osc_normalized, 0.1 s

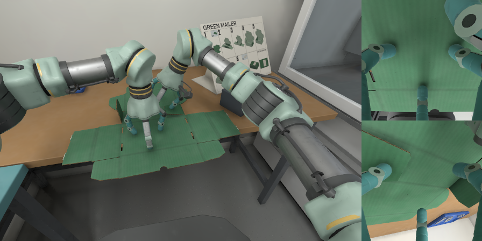R 658 -24 51, 11 44 -89, -9 90 43, 95, tips 0 -55 146, 48 28 147, -48 28 147. L 529 22 18, 0 0 -100, 55 -83 0, 83, tips 0 50 146, 43 -24 147, -44 -24 146. Base. Camera 110 -15 400, 77 -13 -63, -17 -99 0

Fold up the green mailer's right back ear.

[-0.064, -0.047, 0.088, -0.070, -0.016, -0.007, -0.35, 0.000, 0.000, 0.000, 0.000, 0.000, 0.000, 0.000, 0.000, 0.000, -0.014, 0.055, 0.044, 0.002, 0.000, 0.033, -0.21, 0.000, 0.000, 0.000, 0.000, 0.000, 0.000, 0.000, 0.000, 0.000, 0.000, 0.000, 0.000]
